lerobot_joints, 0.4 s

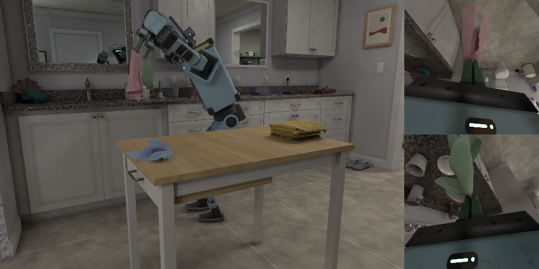R joints 149 52 -75 112 99 -105 62, 457 -250 1233, 47 0 -88, -1 100 0, 3. L joints 146 48 -72 112 -82 108 -115, 459 230 1235, 47 1 -88, -1 100 0, 3. Torso joints 406. Base. Camera 245 2004 1017, -10 -98 -18, -99 10 -1
{"right_j1.pos": 148.5, "right_j2.pos": 51.9, "right_j3.pos": -75.4, "right_j4.pos": 112.3, "right_j5.pos": 99.1, "right_j6.pos": -105.2, "right_j7.pos": 61.6, "right_grip.pos": 2, "left_j1.pos": 145.8, "left_j2.pos": 48.3, "left_j3.pos": -71.9, "left_j4.pos": 111.6, "left_j5.pos": -82.2, "left_j6.pos": 107.5, "left_j7.pos": -115.0, "left_grip.pos": 3, "t1.pos": 405.7, "forward.pos": 0.0, "left.pos": 0.0, "turn_left.pos": 0.0}

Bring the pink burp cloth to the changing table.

{"right_j1.pos": 148.6, "right_j2.pos": 51.9, "right_j3.pos": -75.3, "right_j4.pos": 112.5, "right_j5.pos": 99.2, "right_j6.pos": -105.2, "right_j7.pos": 61.8, "right_grip.pos": 3, "left_j1.pos": 145.8, "left_j2.pos": 48.4, "left_j3.pos": -71.9, "left_j4.pos": 111.7, "left_j5.pos": -82.1, "left_j6.pos": 107.6, "left_j7.pos": -115.0, "left_grip.pos": 4, "t1.pos": 405.7, "forward.pos": 55.0, "left.pos": 25.1, "turn_left.pos": 14.7}
